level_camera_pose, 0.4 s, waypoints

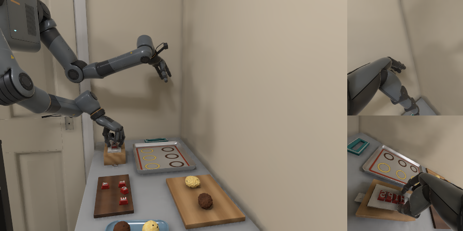R -258 344 1029, -2 100 5, 99 3 -11, 17, tips 17 23 123, 26 70 125, 6 44 68, -13 41 61. L -35 65 1290, 40 91 12, -6 15 -99, 96, tips 17 13 122, 29 -106 123, 6 -107 125, -18 -107 121. Camera 418, 0 20 98, 100 -1 0
R436586507498600505599503489017t500500500i500500500m500500500r500500500 L491516572540591512494515401096t500500500i500500500m500500500r500500500

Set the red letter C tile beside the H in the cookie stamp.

R436583506498600505599503489018t500499500i500501500m500500505r500499505
